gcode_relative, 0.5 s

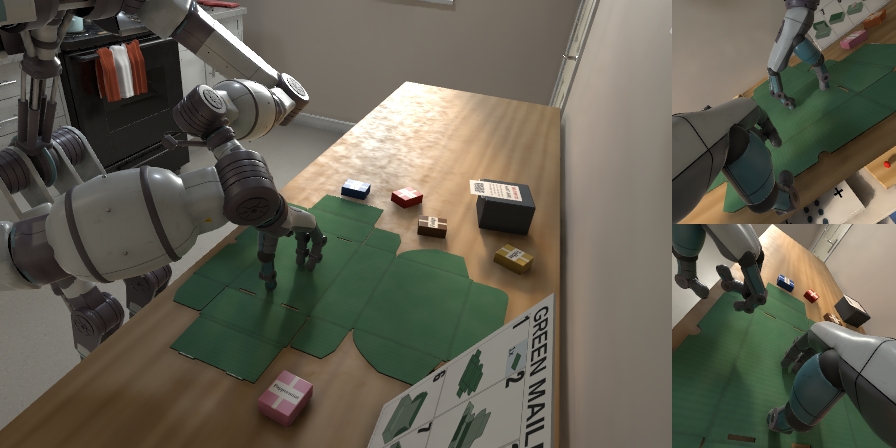R 667 -139 873, 1 0 -100, 26 97 0, 70, tips 21 13 153, 30 104 155, 5 104 154. L 527 -24 878, 16 -3 -99, -98 10 -16, 25, tips 24 -26 134, 25 -89 135, 9 -54 93. Base. Camera 985 -780 1416, -29 80 -52, 92 38 7

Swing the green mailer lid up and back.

T1 G91 G1 X-14.5 Y0.1 Z0.9 A0.1 B0.0 C0.9 S72.4
T1 M100 (thumb) 0.4 -1.1 -0.7
T1 M100 (middle) 1.0 0.3 -0.1
T2 G91 G1 X-25.3 Y-8.5 Z5.8 A-1.6 B-7.8 C-13.7 S27.0
T2 M100 (index) 0.1 -1.0 0.1
